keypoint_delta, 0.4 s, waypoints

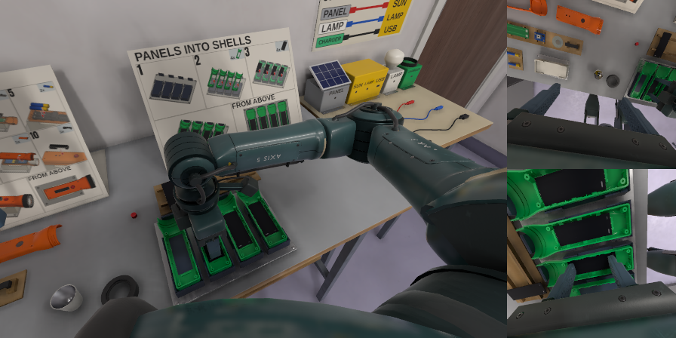R -89 440 243, 0 100 0, 44 0 -90, 60. L -344 232 126, 0 100 0, 90 0 44, 110. Base. Head -26 46. Camera 476, 0 72 70, 100 0 0

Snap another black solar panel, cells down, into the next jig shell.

R499483502500500500500500500 L500500500 B499500500 E500500
